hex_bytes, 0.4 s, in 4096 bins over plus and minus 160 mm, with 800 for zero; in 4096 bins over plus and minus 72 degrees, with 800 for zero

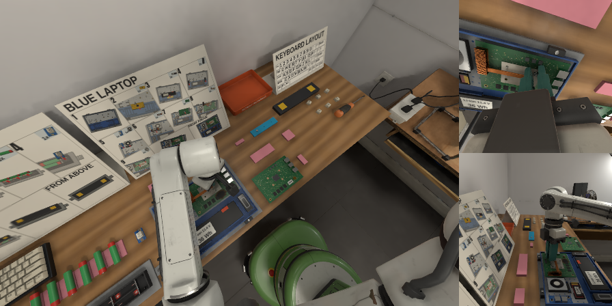R -58 527 115, 0 100 0, 49 0 87, 12. Base. Head -35 68. Camera 569, 0 93 38, 100 0 0

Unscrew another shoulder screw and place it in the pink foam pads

7F581F7FE7FC804C71DEC800800800800800
